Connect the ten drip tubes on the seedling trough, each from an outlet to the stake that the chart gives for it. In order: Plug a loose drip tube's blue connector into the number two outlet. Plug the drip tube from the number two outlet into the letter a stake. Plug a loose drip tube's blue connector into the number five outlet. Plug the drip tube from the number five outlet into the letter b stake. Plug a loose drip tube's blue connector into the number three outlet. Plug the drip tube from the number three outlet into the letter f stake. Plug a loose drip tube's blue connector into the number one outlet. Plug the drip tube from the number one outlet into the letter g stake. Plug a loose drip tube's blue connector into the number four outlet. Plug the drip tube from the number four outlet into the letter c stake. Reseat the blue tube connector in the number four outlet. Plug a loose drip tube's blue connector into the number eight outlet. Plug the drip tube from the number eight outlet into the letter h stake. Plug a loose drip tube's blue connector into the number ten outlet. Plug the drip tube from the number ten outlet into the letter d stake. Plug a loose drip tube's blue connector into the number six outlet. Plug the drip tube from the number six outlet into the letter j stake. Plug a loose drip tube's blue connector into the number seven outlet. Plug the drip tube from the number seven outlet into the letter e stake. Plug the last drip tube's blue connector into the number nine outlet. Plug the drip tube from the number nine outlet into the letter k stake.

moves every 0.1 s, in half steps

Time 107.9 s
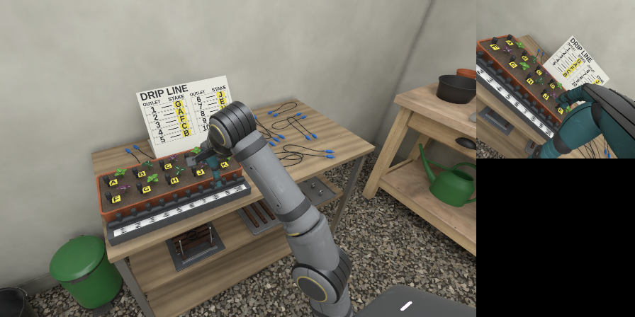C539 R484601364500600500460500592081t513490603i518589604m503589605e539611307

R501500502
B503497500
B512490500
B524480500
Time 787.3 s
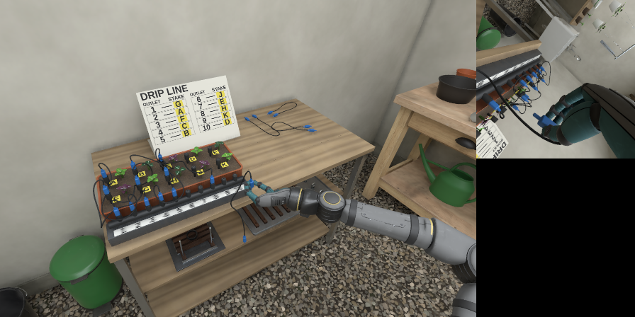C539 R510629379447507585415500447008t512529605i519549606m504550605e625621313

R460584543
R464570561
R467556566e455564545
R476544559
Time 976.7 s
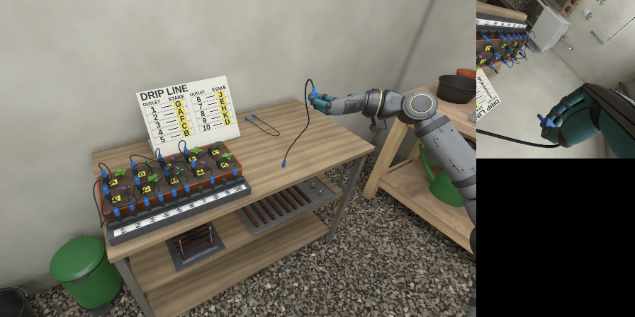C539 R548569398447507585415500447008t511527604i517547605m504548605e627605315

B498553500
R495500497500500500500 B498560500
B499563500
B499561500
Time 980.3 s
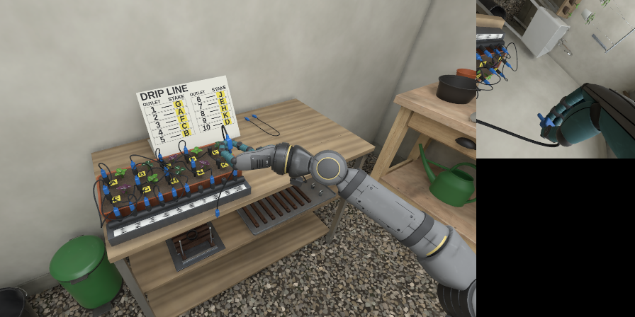C539 R495583365447507585415500447008t512527605i517547605m504548605e596605291

R501564502e502558499
R499570502e502564499
R499566502e500564500
R500552500e498558499
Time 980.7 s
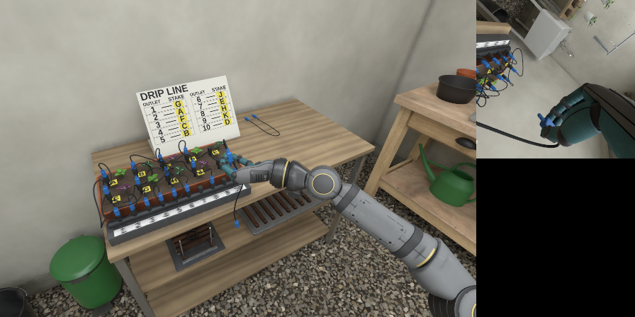C539 R495594365447507585415500447008t512527605i517547605m504548605e597614291

R500530500
hold
hold
hold
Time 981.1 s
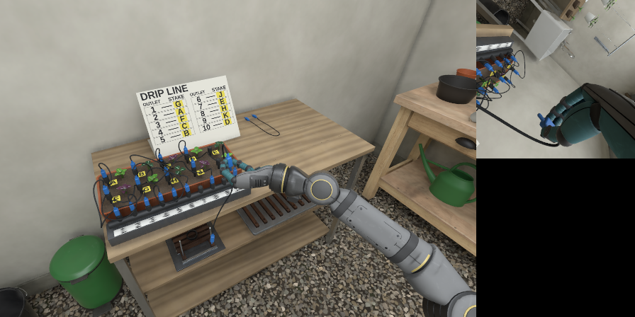C539 R495596365447507585415500447008t512527605i517547605m504548605e596619291

hold
hold
hold
hold
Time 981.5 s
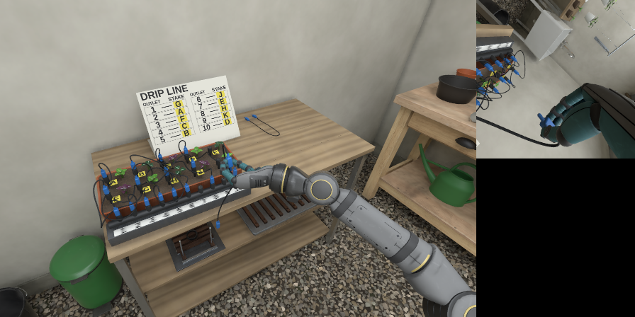C539 R495596365447507585415500447008t512527605i517547605m504548605e596619291

hold
hold
hold
hold
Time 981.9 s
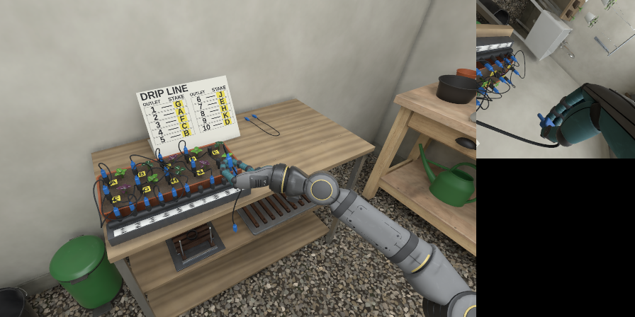C539 R495596365447507585415500447008t512527605i517547605m504548605e596619291

hold
hold
hold
hold
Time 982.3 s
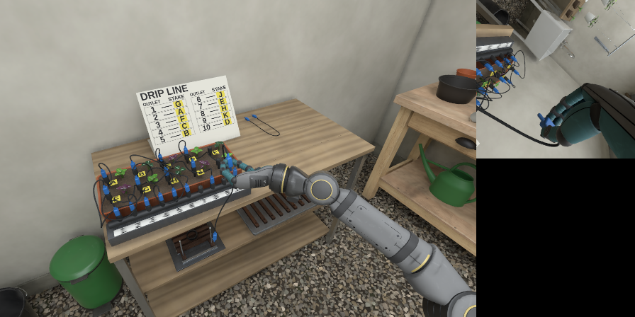C539 R495596365447507585415500447008t512527605i517547605m504548605e596619291

Rt501517494m500494497
hold
hold
hold
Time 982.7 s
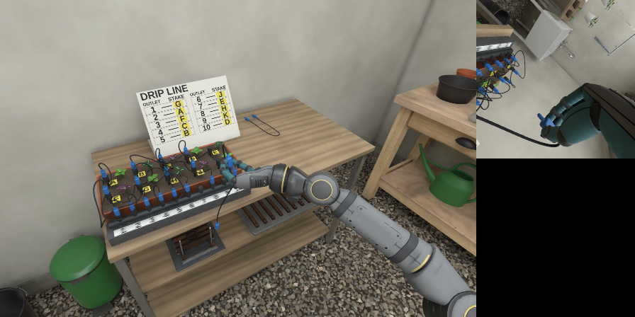C539 R495596365447507585415500447008t512527605i517547605m503548605e596619291

hold
hold
hold
hold
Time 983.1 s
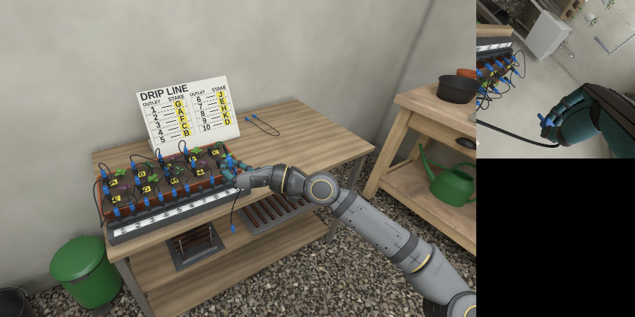C539 R495596365447507585415500447008t512527605i517547605m503548605e596619291

hold
hold
hold
hold
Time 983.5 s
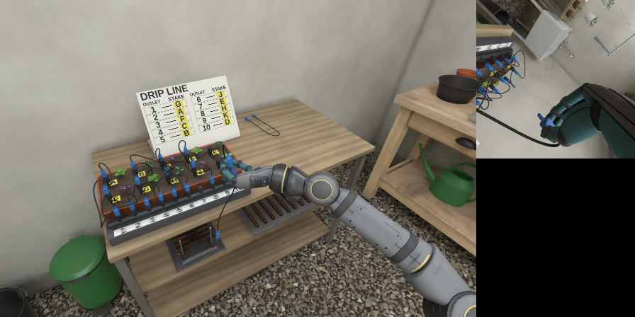C539 R495596365447507585415500447008t512527605i517547605m503548605e596619291

hold
hold
R494510500
R489524497
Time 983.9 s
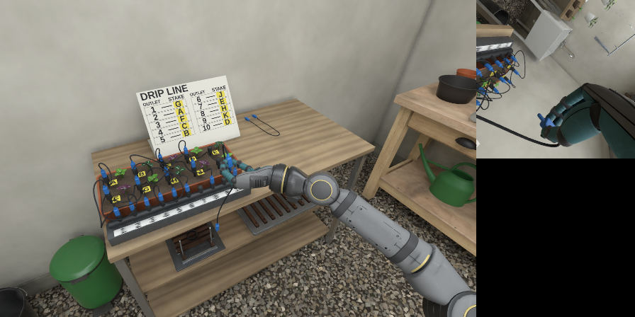C539 R495597365447507585415500447008t512527605i517547605m503548605e596619291

R480544495
R476558495
R469572493
R464582492
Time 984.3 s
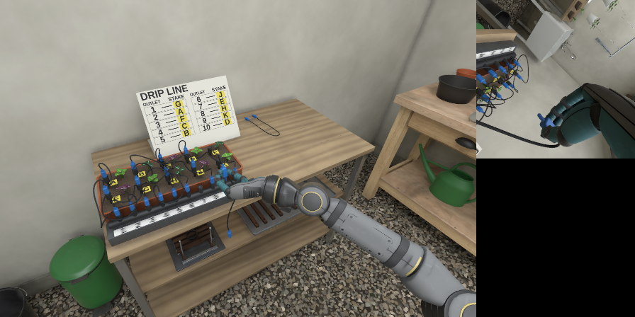C539 R491606364447507585415500447008t512527605i517547605m503548605e597621292

R460590491
R458594491
R458594491
R461592495502502501500
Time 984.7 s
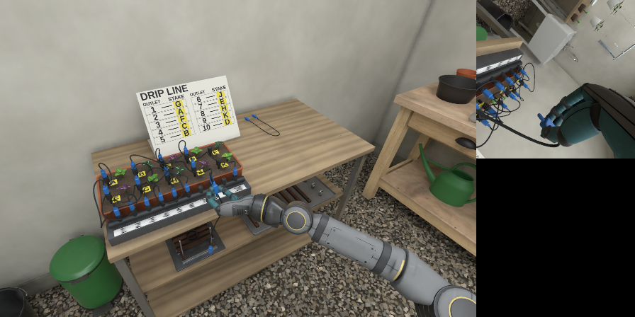C539 R485619363447507585415500447008t512527605i517547605m503548605e597625294

R460590507506502505500
R463588523510500507500
R467584543515500510500
R469578559520500513500
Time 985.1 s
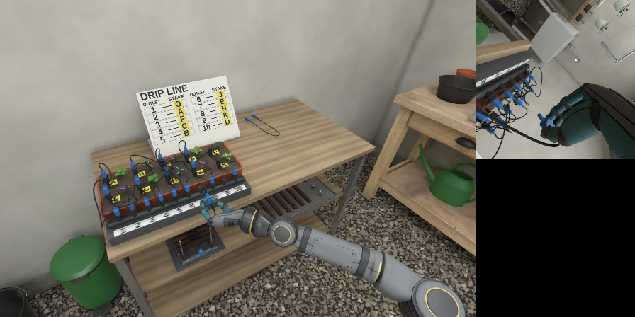C539 R480632366447500585415499447008t512527605i517547605m503548605e595633300

R473570566523500514500
R477560563523500514500
R480550554520500511500
R487542541515502508500
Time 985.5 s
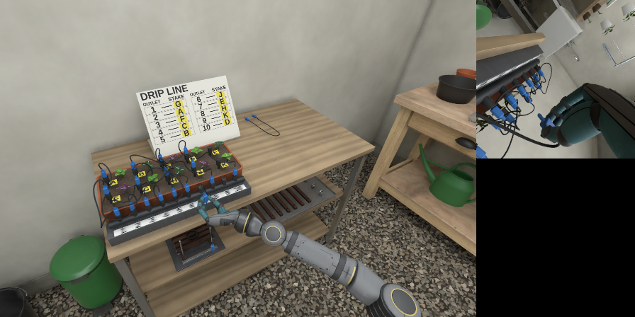C539 R476640376447487584415500447008t512527605i517547605m503548605e588656307

R491528528510502505500
hold
hold
R501502502
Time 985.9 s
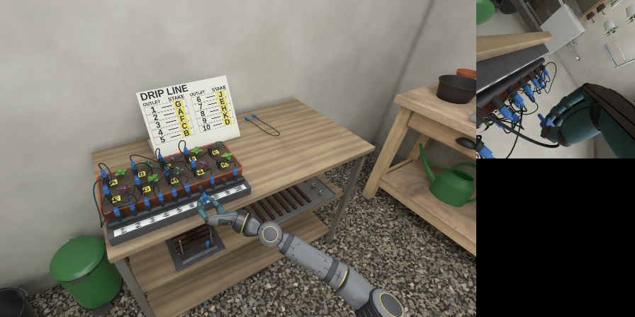C539 R475643378448483584415500448008t512527605i517547605m503548605e585664308

hold
hold
hold
hold
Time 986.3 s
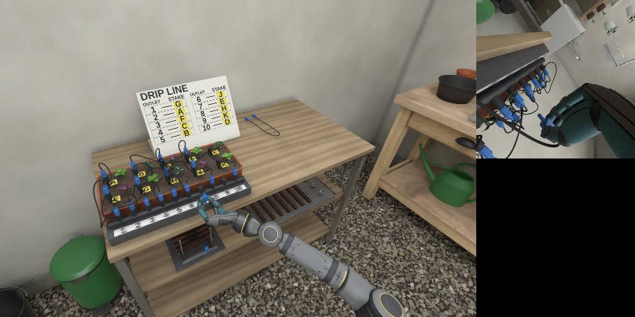C539 R475643378448483584415500448008t512527605i517547605m503548605e585665308

hold
hold
hold
hold
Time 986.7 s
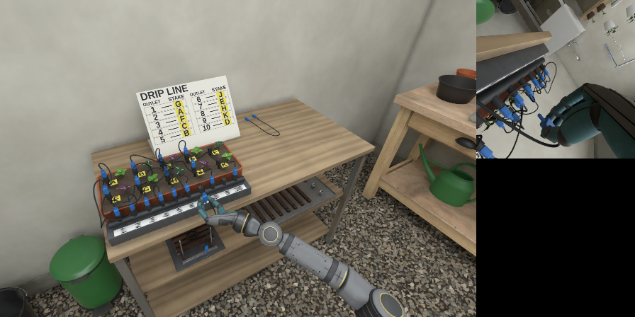C539 R475643378448483584415500448008t512527605i517547605m503548605e585665308

hold
hold
hold
hold
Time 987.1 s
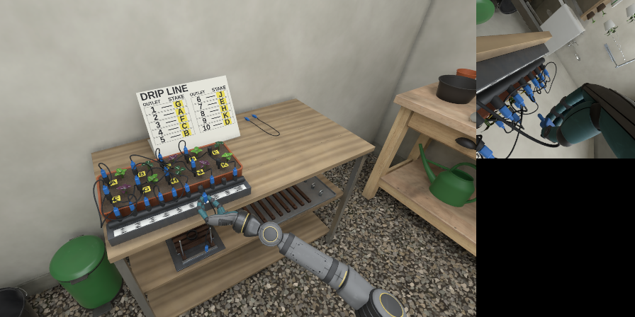C539 R475643378448483584415500448008t512527605i517547605m503548605e585664308

hold
hold
R493500496
R485500492
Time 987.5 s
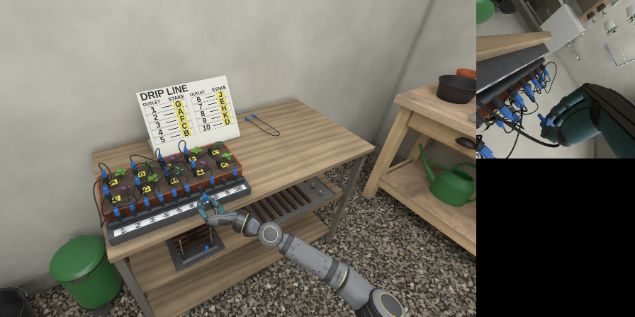C539 R475643378448483584415500448008t512527605i517547605m503548605e585664308

R472498483
R463498480499502498500
R450498479
R444498485498502499500
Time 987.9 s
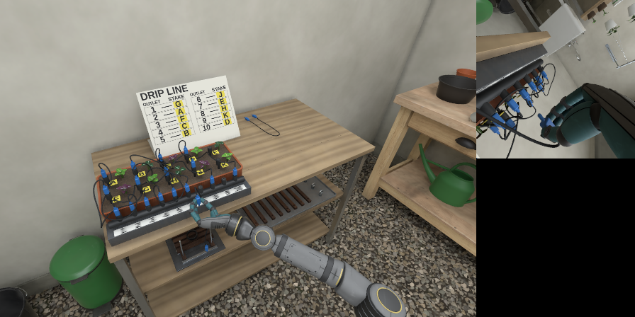C539 R469643375449484584414500448008t512527605i517547605m503548605e583660309

R445500506498502499500
R452502529
R464502548
R476504559
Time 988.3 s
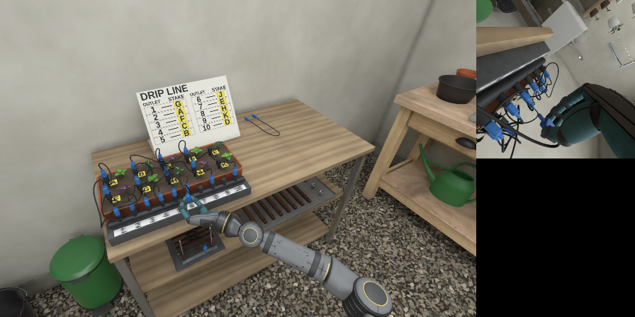C539 R462643379449485585414500449008t512527605i517547605m503548605e576658312

R496506564t500517494
R512510563
R528512561
R536514558
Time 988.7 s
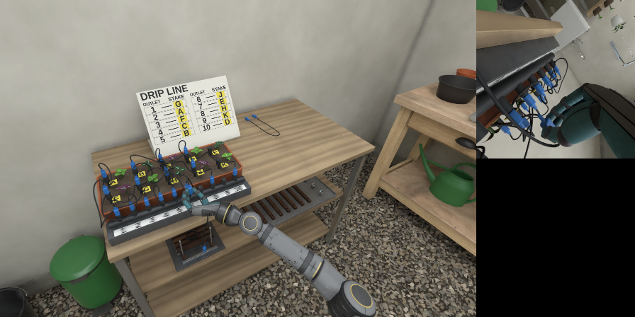C539 R463645389449485585414500449008t511527605i517547605m503548605e569665313

R536516558
R531516557
R523516556
R512514555
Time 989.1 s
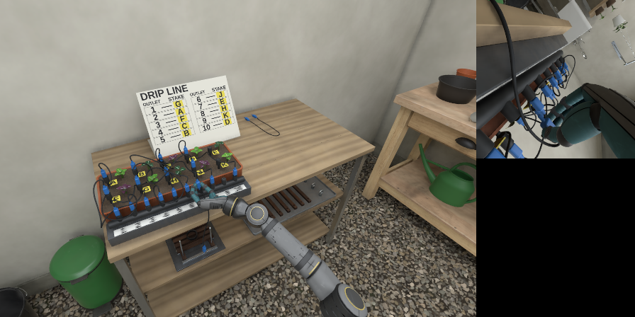C539 R468647396449485585414500449008t511527605i517547605m503548605e565668312

R503512547
R498510536
R498506521
hold
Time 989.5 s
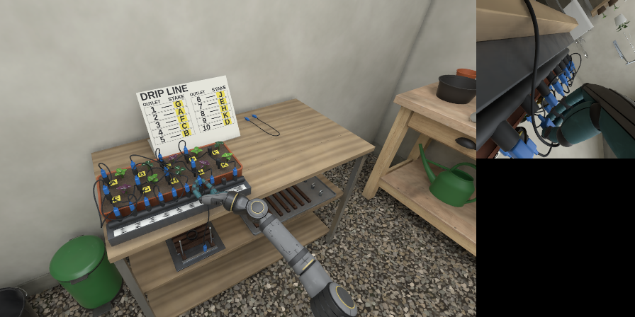C539 R468649403449485585414500449008t511527605i517547605m503548605e559668313

hold
hold
hold
Rt502517494
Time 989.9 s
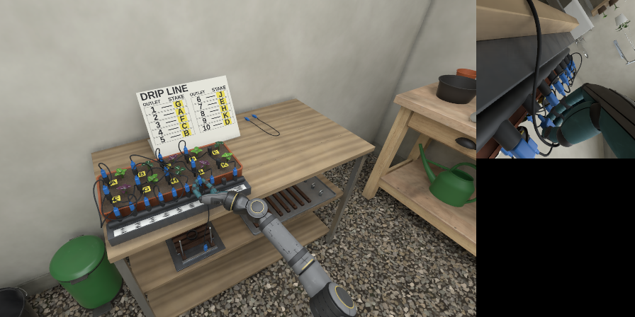C539 R468649403449485585414500449008t511527605i517547605m503548605e558668313

hold
hold
hold
hold
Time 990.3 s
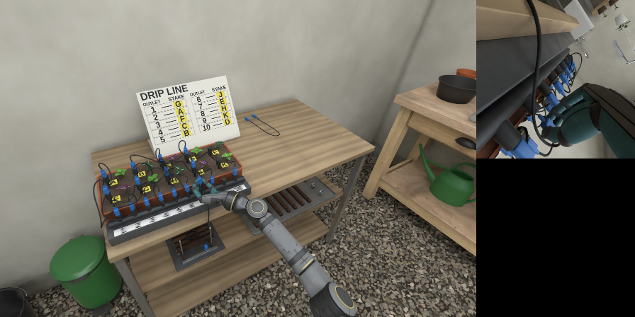C539 R468649403449485585414500449008t511527605i517547605m503548605e559668313

hold
hold
R501500502501500504500
R499504502502500506500
R499504502503500510500
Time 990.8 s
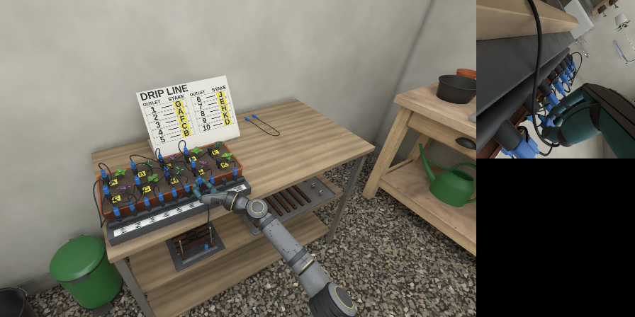C539 R468649403450484585414499449008t511527605i517547605m503548605e558668313

R499506502503500512500
Rt503517494
R500504500
hold
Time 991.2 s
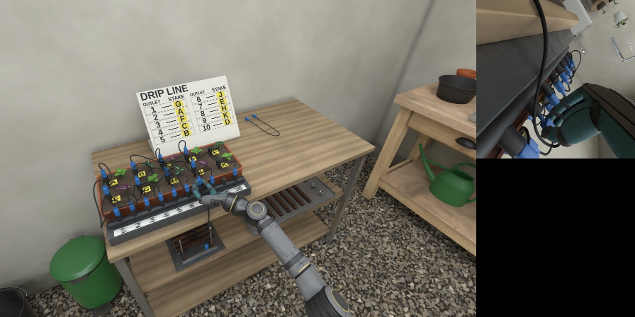C539 R468650403450480585414496449008t512527605i517547605m503548605e556671312

hold
hold
hold
hold
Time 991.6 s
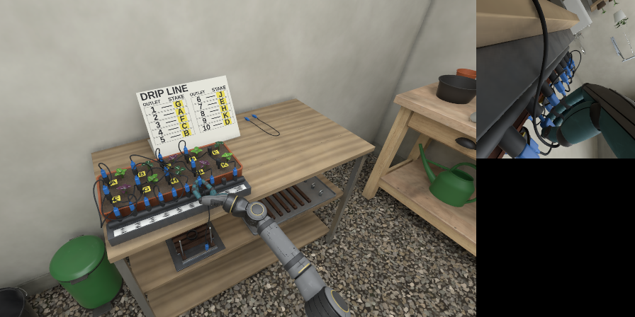C539 R468650403451480585414496449008t512527605i517547605m503548605e556671312

hold
hold
R500500500
R498500501
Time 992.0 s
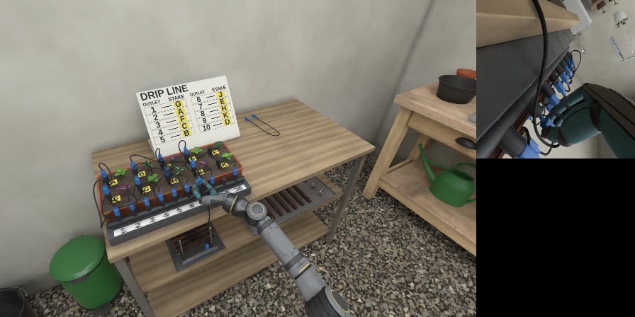C539 R468650403451480585414496449008t512527605i517547605m503548605e556671312

R498502501
hold
R500502500
R500504500
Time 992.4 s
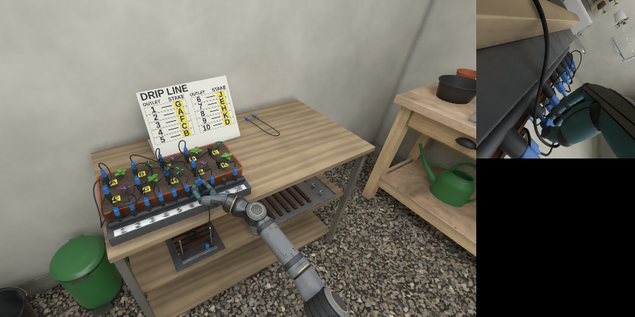C539 R467650403451480585414496449008t512527605i517547605m503548605e555672312

hold
R502504499
R502506499
R502506499
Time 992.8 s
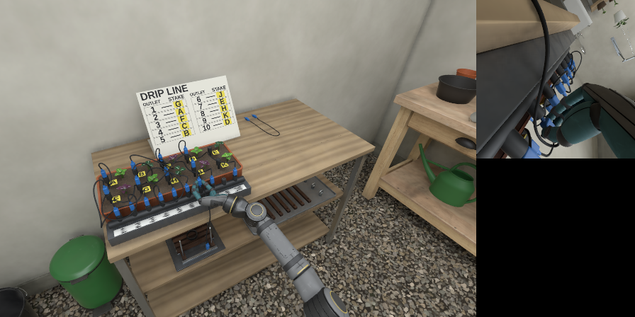C539 R467651403451480585414496449008t511527605i517547605m503548605e555672311

R500506500
R500506500e491510496
R500506500
R500506500
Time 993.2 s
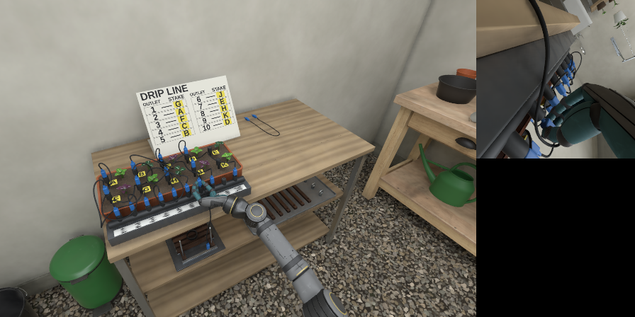C539 R467651403450480585414496449008t511527605i517547605m503548605e554673311

R501506502
hold
hold
hold
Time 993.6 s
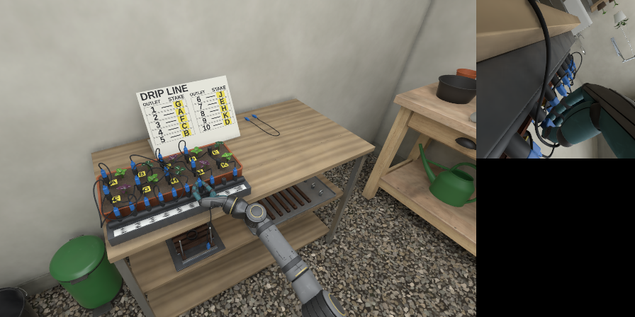C539 R467652403450480585414496449008t511527605i517547605m503548605e554674311

hold
hold
hold
Rt505517494
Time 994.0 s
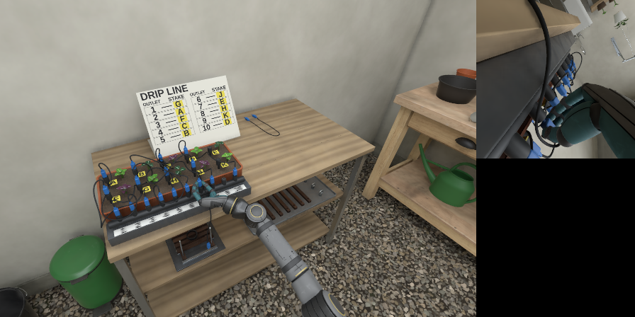C539 R467652403450480585414496449008t511527605i517547605m503548605e554674311

hold
Rt505522491i500486493m500492496
Rt505526489i500483492m501491496
hold
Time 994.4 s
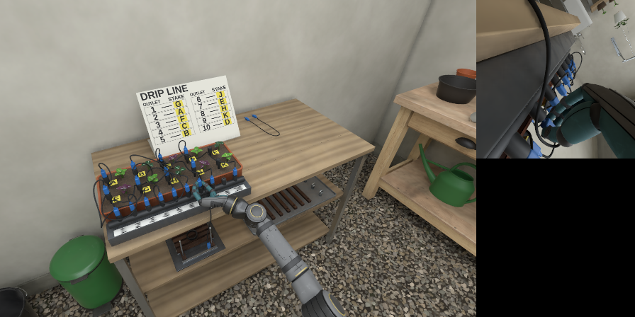C539 R467652403451480585414496449007t511528605i517547605m503548605e554674311

R500504500t505526488m501491496
R500506500i501482491
R500506500
R500508500
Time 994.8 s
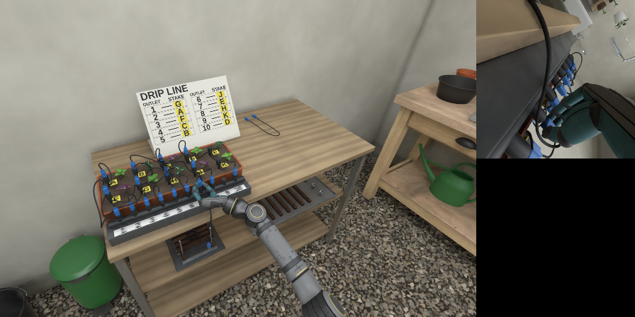C539 R467652403451480585414496449007t511528604i517547605m503548605e554674311

R501510502i500483492
R501510502e493510496
hold
Rt507526489i501482492
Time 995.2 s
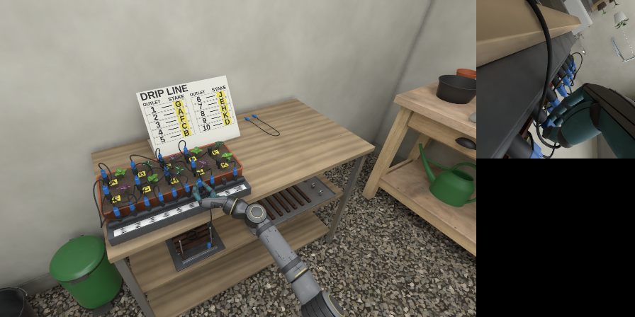C539 R467652403451480585414496449007t510528604i515547605m503548605e553675310

hold
hold
hold
R501502502t507525490i499484493
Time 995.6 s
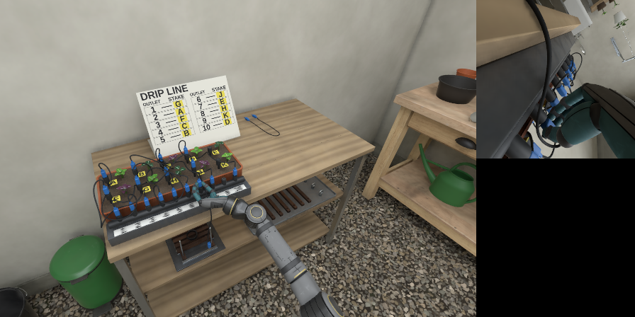C539 R467652403450480584414496449007t510528604i517546605m503548605e553675310

R501498502t505518494i500489495m500494497
R501496502t502506498i499496498m500498499
Rt499500500i495501500m500501500
Rt500499500i497501500m500501500
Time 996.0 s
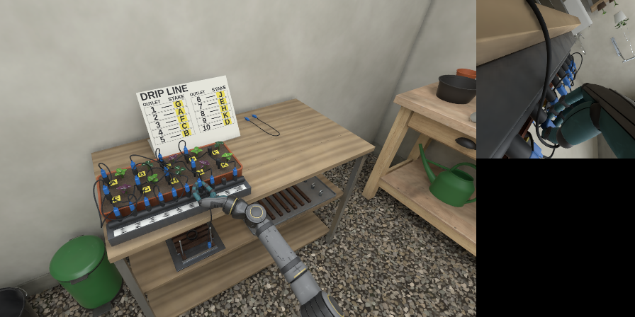C539 R467652403450480585414496449009t510526605i519547605m503549606e553675310

hold
Ri499501500m500501500
Rt500497500i499504500m500505500
Rt501495500i500508500m500506500
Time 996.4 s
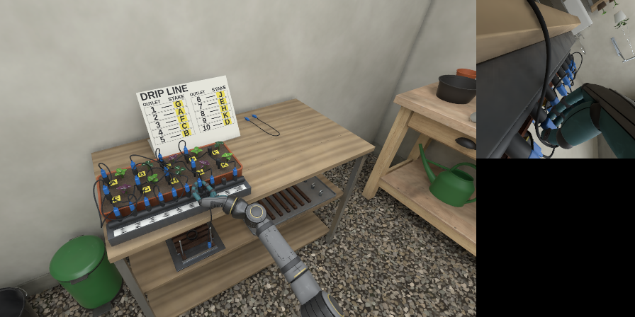C539 R467652403451480585414496449015t510524605i517550605m503552606e553675311

Rt502496500
R500500500t502500500i501504500m501502500
hold
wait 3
R502496499498500501500
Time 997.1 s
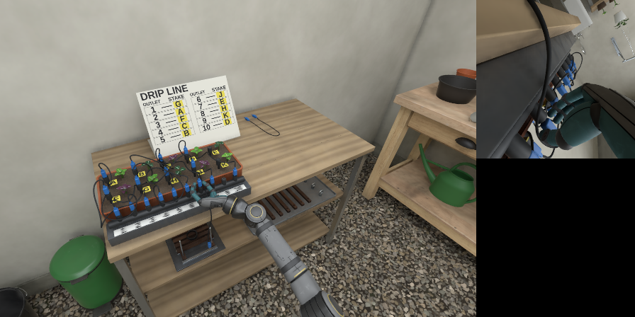C539 R467652403451480585414496449020t512523605i518556605m504555606e553675311

R502494501494500500500e510488505
R502488501488498501500
R503486503484496503500
R502482501478496502500e516466512
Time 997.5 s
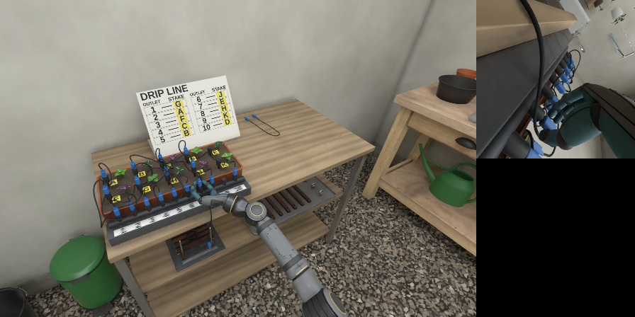C539 R467651403450485585415492448020t512523605i518556605m504555606e554673311

R502482501476496503500
R505480503474496503500
R504480501474496503500
R504480501474494503500
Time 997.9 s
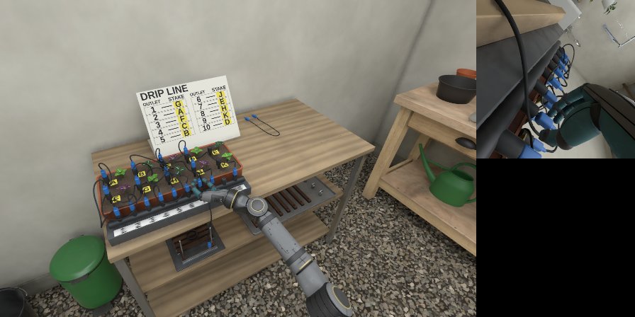C539 R468649404448494585416485448020t512523605i518556605m504555606e556668313

R504480501474494503500
R502480501474494503500
R502480501476496503500
R502482501480498502500
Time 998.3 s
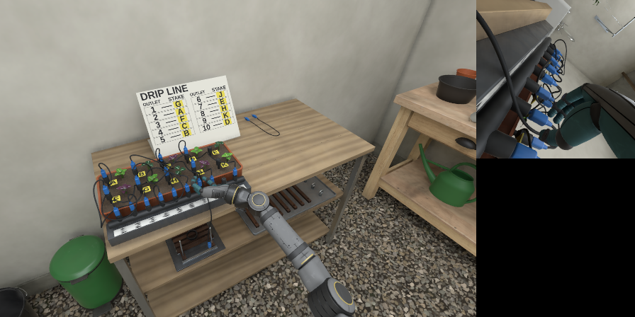C539 R468646404446505584418476448020t512523605i518556605m504555606e557663314

R502486501485498500500
R502492501490498501500
hold
hold
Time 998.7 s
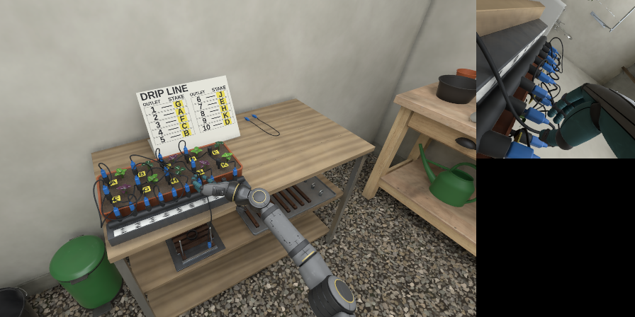C539 R468645404445510583418472449020t512523605i518556605m504555606e557661314

R500498500
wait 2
R498500501t500501500i500499500m500499500
R496502501t500504500i500497500m500496500
Rt500504499i500498499m500498499
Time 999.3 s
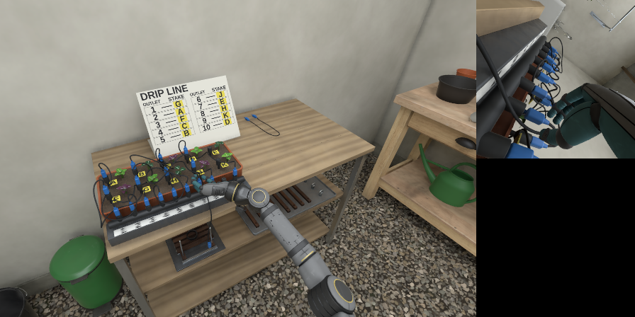C539 R468645404445510583419472449016t512525605i518554606m504553606e556661314

Rt501512497i500492498m500496499
Rt500502500i500498500m500499500
Rt501508498i500495499m500496499
Rt502515494i499491497m500494498
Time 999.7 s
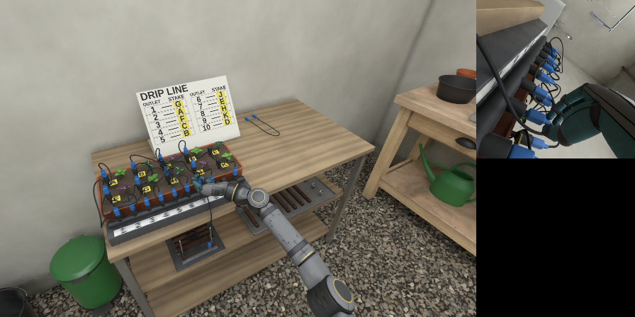C539 R468645404445510583418472449005t513532603i518549604m504551605e556661314

Rt502519492i499488495m500492497
Rt502518491i499488495m500493497
Rt503519491i500487495m500493497
hold
